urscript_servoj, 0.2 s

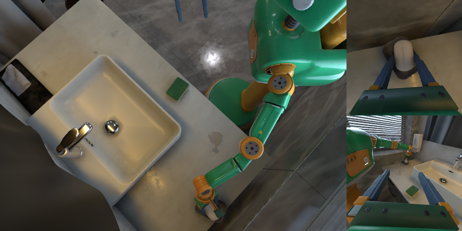R joints 50 48 -21 88 -44 90 -57, 347 -88 305, -14 97 -18, 99 14 -2, 80. L joints 62 66 -71 37 -122 75 105, 280 600 46, -21 45 -87, 80 59 12, 54. Torso joints 776. Camera 414 422 1109, 1 -19 -98, -100 1 -1
servoj([0.8669, 0.8424, -0.3750, 1.5389, -0.7617, 1.5644, -0.9983]) # right
rq_move(0) # right
servoj([1.0841, 1.1601, -1.2370, 0.6424, -2.1274, 1.3171, 1.8262]) # left
rq_move(84) # left
set_torso([0.776])

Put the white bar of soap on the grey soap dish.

servoj([1.0784, 1.1350, -1.2365, 0.5951, -2.1242, 1.2942, 1.8096]) # left
rq_move(115) # left
